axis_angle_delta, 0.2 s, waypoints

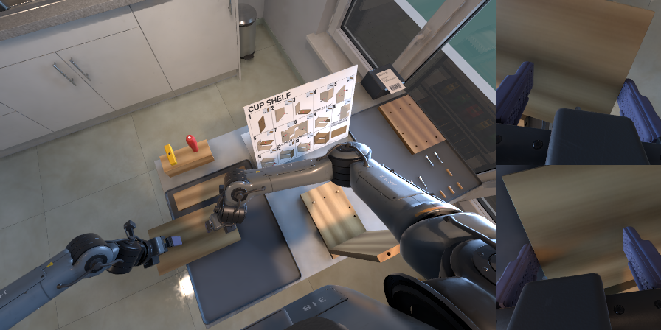R 296 43 34, 1 26 -96, 1 96 26, 94. L 299 252 46, 0 -16 -99, 1 99 -16, 94. Base. Camera 209 -21 833, 30 -13 -94, -40 -92 0

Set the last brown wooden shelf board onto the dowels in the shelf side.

right position: -0.1 1.1 0.3; rotation: 1.00 0.00 -0.03 2.9; gripper: 9.4
left position: 0.1 -1.1 0.1; rotation: -1.00 -0.01 -0.05 2.6
